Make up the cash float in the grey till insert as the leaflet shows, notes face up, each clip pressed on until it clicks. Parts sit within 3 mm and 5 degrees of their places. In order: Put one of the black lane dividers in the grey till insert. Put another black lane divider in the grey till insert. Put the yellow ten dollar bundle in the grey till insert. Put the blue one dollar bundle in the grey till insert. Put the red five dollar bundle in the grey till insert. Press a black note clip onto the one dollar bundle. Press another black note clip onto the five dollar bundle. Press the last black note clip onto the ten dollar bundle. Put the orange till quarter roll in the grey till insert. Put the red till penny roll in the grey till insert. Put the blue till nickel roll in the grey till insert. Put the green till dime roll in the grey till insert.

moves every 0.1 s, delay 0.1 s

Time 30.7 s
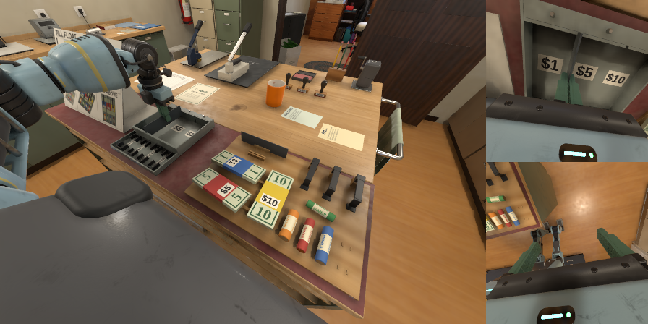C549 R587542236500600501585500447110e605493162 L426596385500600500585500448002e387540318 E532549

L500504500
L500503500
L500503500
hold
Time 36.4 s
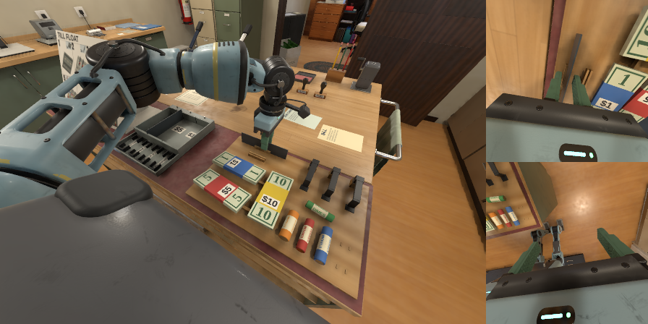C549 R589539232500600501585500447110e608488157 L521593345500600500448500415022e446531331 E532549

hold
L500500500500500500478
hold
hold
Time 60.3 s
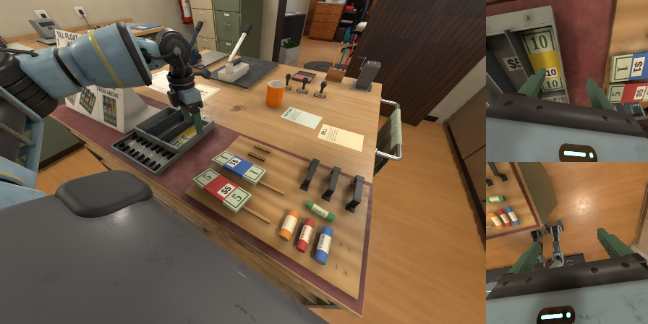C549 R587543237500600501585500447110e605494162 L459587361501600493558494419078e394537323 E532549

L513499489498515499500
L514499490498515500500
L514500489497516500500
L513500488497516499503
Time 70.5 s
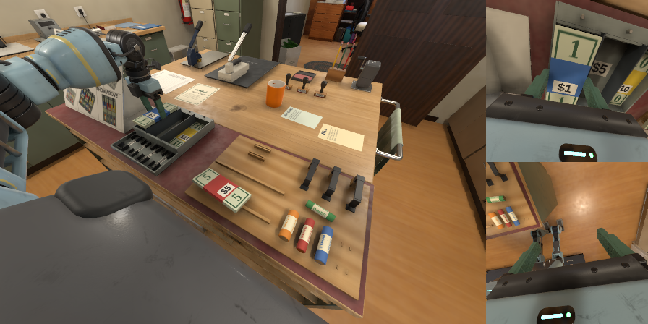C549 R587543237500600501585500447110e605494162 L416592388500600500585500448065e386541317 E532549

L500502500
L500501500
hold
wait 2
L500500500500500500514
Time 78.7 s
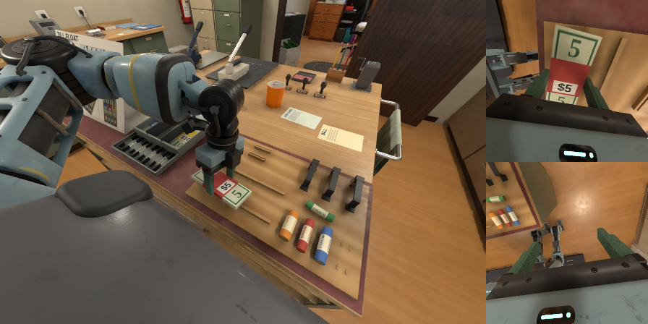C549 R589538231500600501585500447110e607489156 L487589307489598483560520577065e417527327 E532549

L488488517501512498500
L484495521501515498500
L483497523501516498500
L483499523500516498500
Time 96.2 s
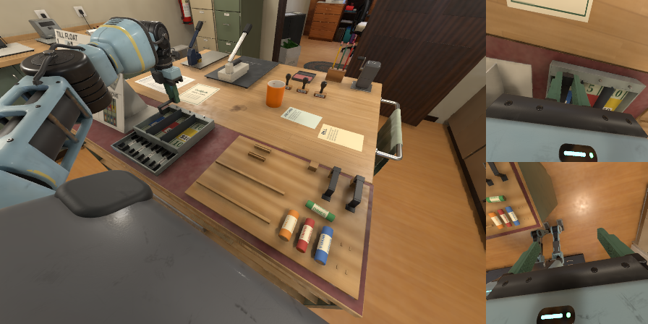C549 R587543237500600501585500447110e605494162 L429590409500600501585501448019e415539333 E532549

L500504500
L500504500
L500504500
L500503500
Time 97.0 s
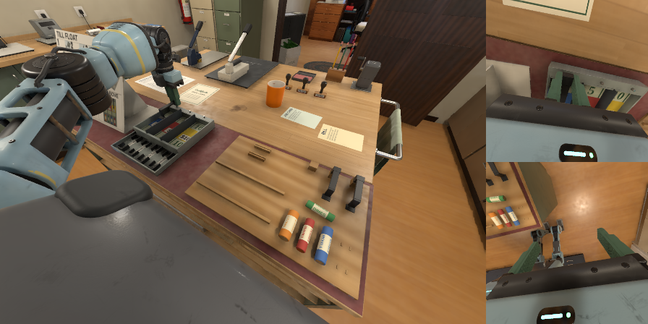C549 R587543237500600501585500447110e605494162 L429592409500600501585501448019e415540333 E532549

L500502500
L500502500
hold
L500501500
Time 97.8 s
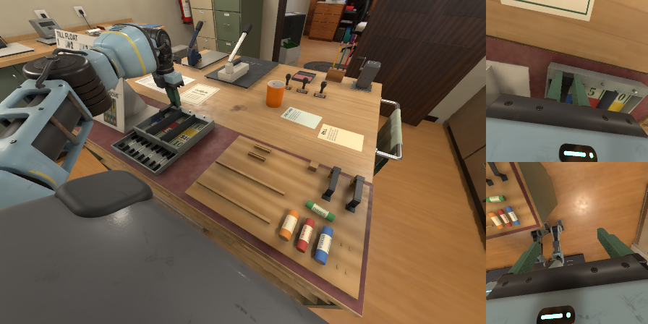C549 R587543237500600501585500447110e605494162 L429593409500600501585501448019e415541333 E532549

hold
L500500500
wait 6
L499500498
hold
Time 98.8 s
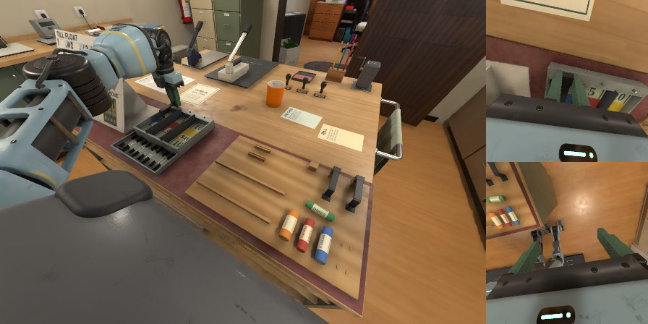C549 R587543237500600501585500447110e605494162 L429593409500600501585501448019e415541333 E532549

hold
L501501499
hold
L500501500
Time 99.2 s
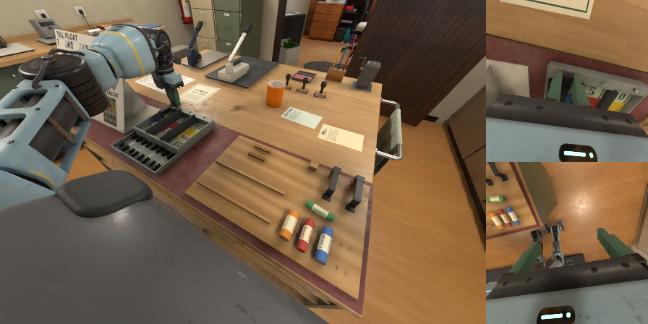C549 R587543237500600501585500447110e605494162 L429594408500600501585501448019e413541332 E532549

hold
L500501500
L500502500
hold
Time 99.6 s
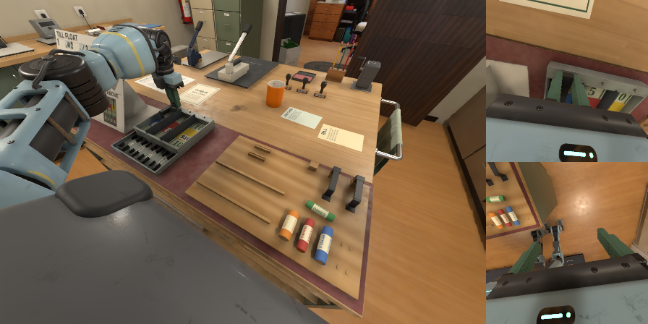C549 R587543237500600501585500447110e605494162 L429594408500600501585501448019e413541332 E532549

hold
L500501500
hold
L500501500
L500501500
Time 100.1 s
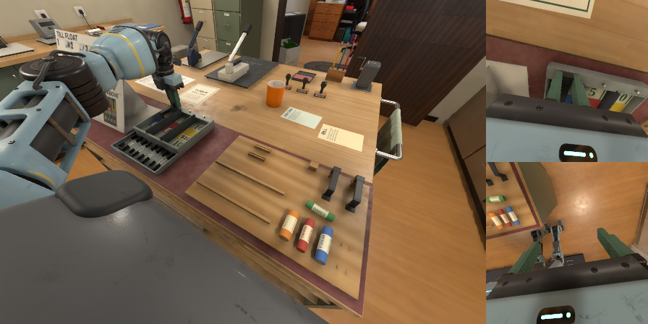C549 R587543237500600501585500447110e605494162 L428595408500600501585501448019e413541332 E532549

hold
L500501500
L500501500
L500501500
L500502500
hold
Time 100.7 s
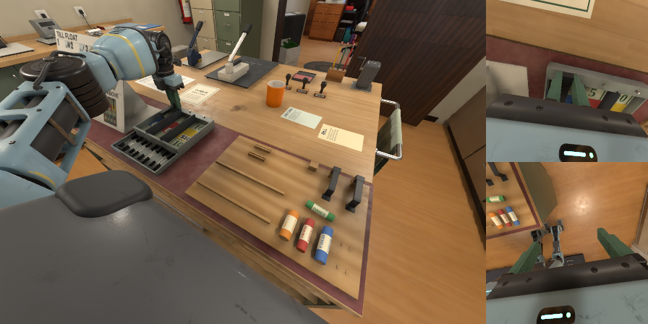C549 R587543237500600501585500447110e605494162 L428595408500600501585501448019e413542332 E532549

L500502500
hold
L500502500
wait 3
L500501501
hold
hold
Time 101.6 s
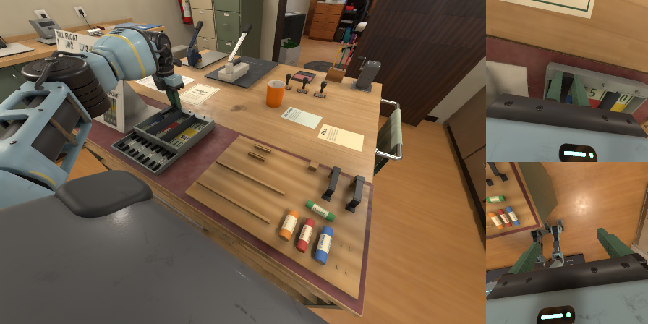C549 R587543237500600501585500447110e605494162 L429595408500600500585500448019e413542332 E532549

hold
L500500501
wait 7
L500499501
hold
L500498501
hold
hold
hold
hold
hold
hold
L500500500500500500500
hold
hold
hold
L500500500500500500514
L500500500500500500513
hold
hold
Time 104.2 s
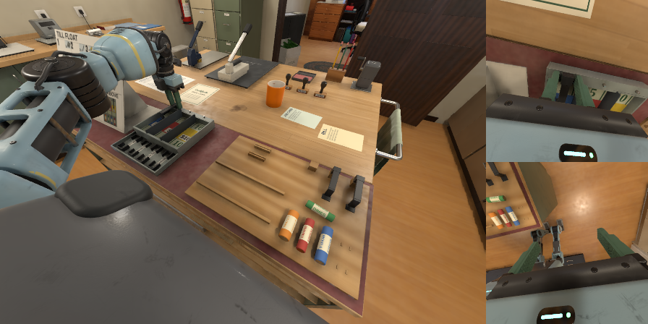C549 R587543237500600501585500447110e605494162 L429595408500600500585500448032e413542332 E532549

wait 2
L500492500
L500484500
L502479499
L505480496
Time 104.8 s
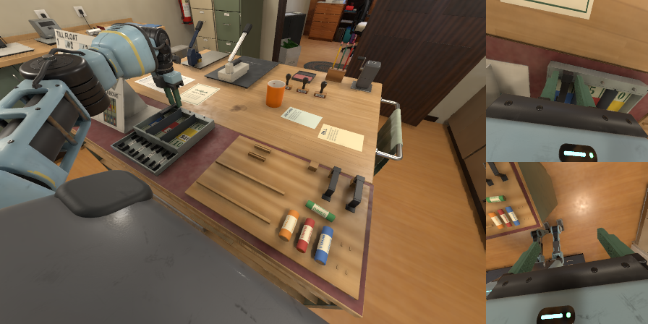C549 R587543237500600501585500447110e605494162 L429592408500600500585500448032e414540332 E532549

L514485491
L522491486
L527496482
L528499480
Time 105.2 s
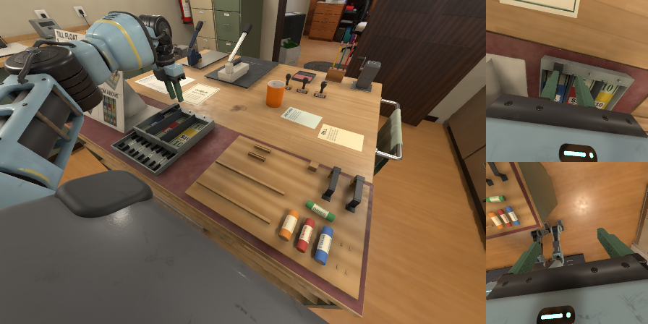C549 R587543237500600501585500447110e605494162 L434585405500600500585500448032e411538331 E532549

L529500480
L528500480
L529500480
L529500480
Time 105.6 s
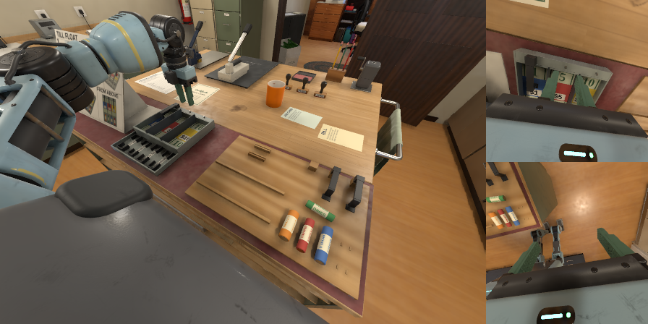C549 R587543237500600501585500447110e605494162 L447585396500600501585501448032e407538330 E532549

L529500480
L529500480499500500504e504496502
L529500480
L530500481
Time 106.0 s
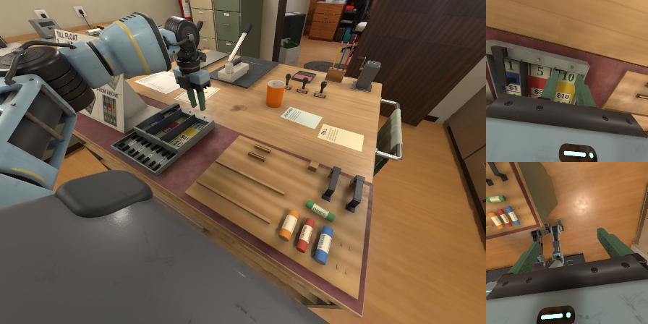C549 R587543237500600501585500447110e605493162 L459585387500600500585500448036e408537330 E532549

L529501481500500500497
L529500481
L529500481
L529500481
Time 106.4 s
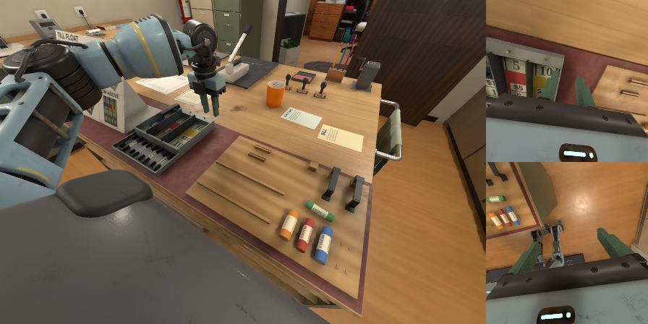C549 R589539232500600501585500447110e608488157 L475580374499600500585501447033e415532327 E532549

L529500480e513496504
L529500480
L529499480
L529500480
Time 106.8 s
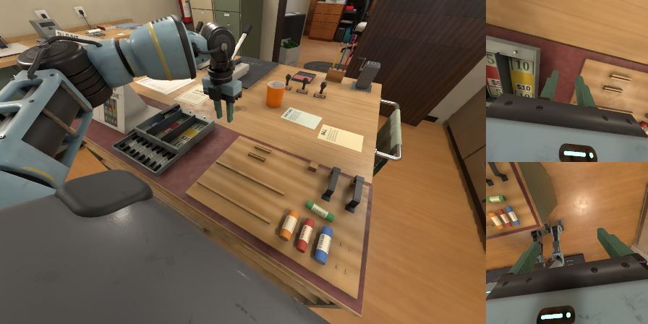C549 R589539232500600501585500447110e608488157 L488580366499600500585501448033e421531329 E532549

L528500481
L529500481500500500504
L530500482e521495503
L530500482
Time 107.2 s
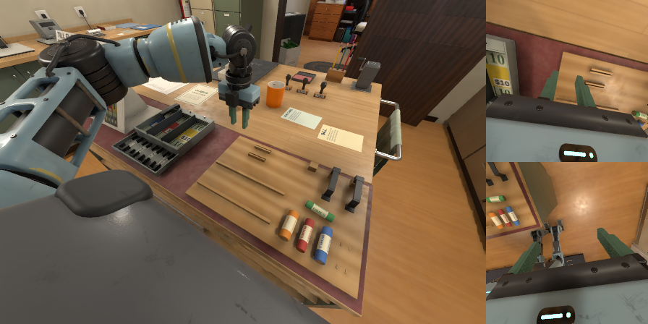C549 R589539232500600501585500447110e608488157 L501580357499600500585501448037e429530330 E532549

L530501482500501500497
L530502482
L531501482
L530500483
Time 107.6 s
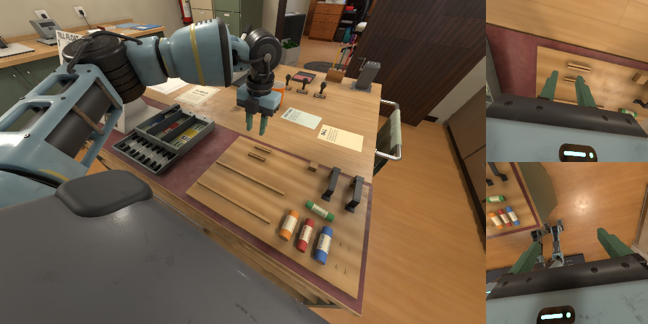C549 R589539232500600501585500447110e608488157 L514581349499600500585501447034e439529331 E532549

L530501482
L530501482
L529501482e526497497
L530501482
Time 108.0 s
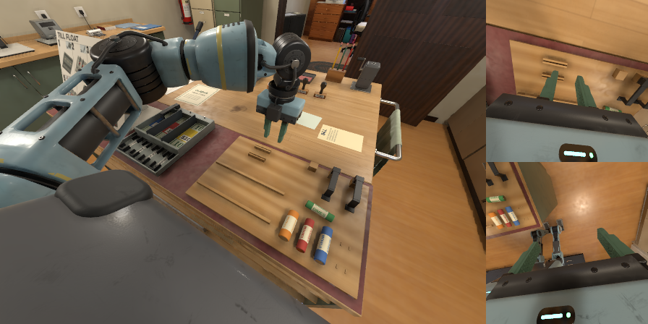C549 R589539232500600501585500447110e608488157 L527581342499600500585501447034e451529330 E532549

L530500482
L530500482500499499505
L529501482
L530501482
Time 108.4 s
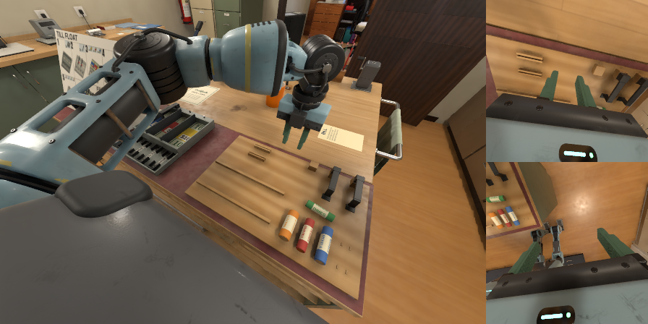C549 R587543237500600501585500447110e605494162 L537586339499600500585501448038e460533332 E532549

L530501482500501500497
L530501481
L530502482
L530505483
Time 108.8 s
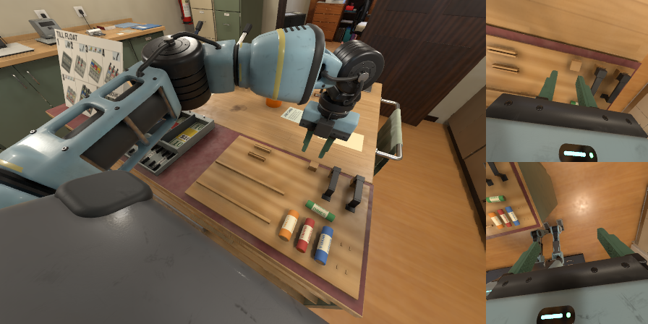C549 R587543237500600501585500447110e605494162 L549586331499600500585501447036e473533328 E532549

L528509486
L525511488
L520510491
L514507493
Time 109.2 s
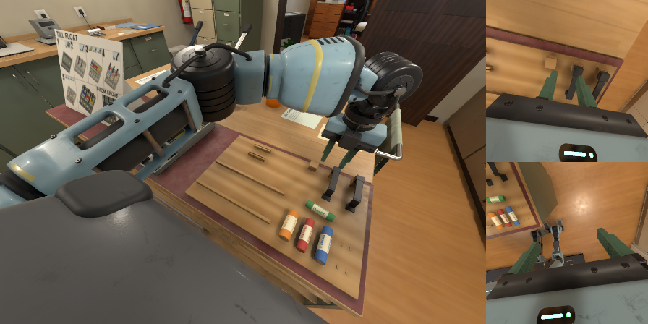C549 R587543237500600501585500447110e605494162 L562590324499600500585501447036e485536321 E532549

L508504496
hold
hold
hold
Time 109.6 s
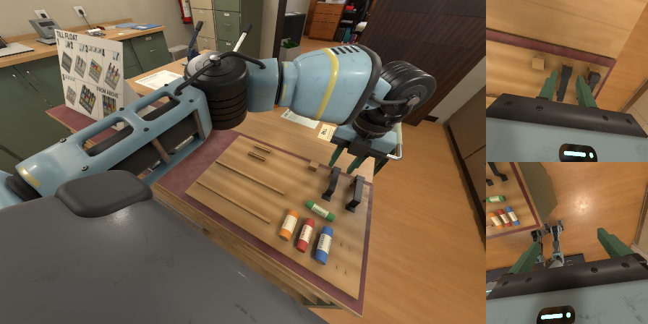C549 R587543237500600501585500447110e605494162 L566592322499600500585501447036e489537319 E532549

hold
L500501501500499500503
L500503501500499500497
L500505502
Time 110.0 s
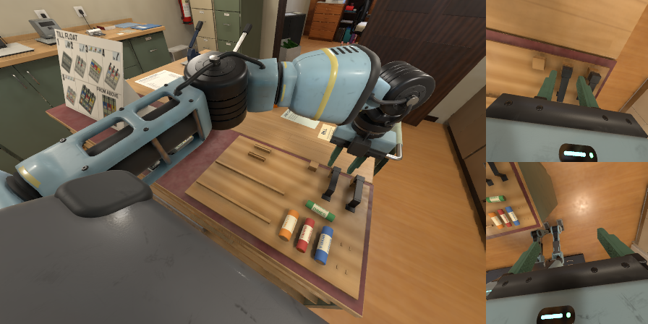C549 R587543237500600501585500447110e605494162 L566592323499600500585501448039e489537319 E532549

L500506502
L500507502500500499500
L500507501500500499497
L500507501500500500507
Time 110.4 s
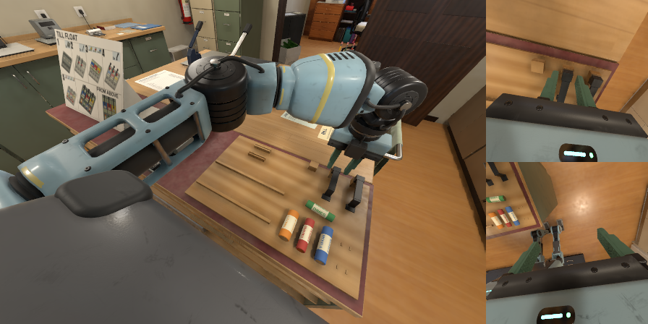C549 R587543237500600501585500447110e605494162 L566595323500600500585500448030e489538319 E532549

L500507500
L500505500
L500504500
hold
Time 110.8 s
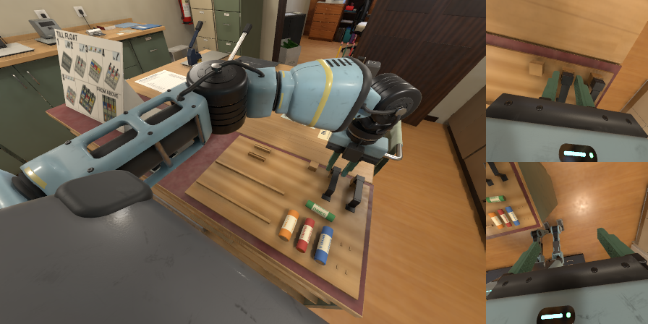C549 R587543237500600501585500447110e605494162 L566597323500600500585500448030e489540319 E532549

L500501500500500500503
hold
L500499500500500500496
hold
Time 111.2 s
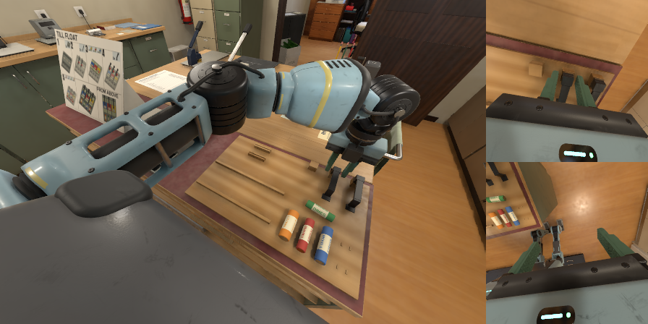C549 R587543237500600501585500447110e605494162 L566598323500600500585500448033e489540319 E532549

hold
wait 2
L500500500500500500471
hold
hold
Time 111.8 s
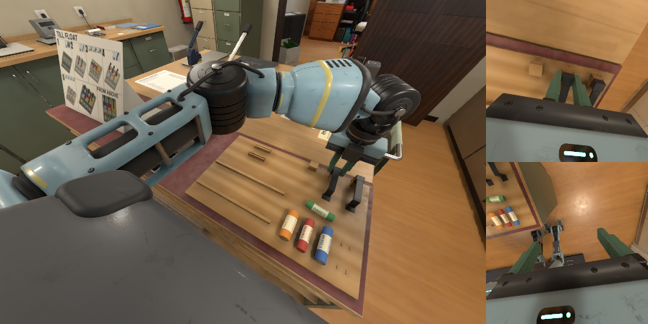C549 R587543237500600501585500447110e605494162 L566597324500600500585500448020e489540319 E532549

hold
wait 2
L500494500
L500486500
L499478500
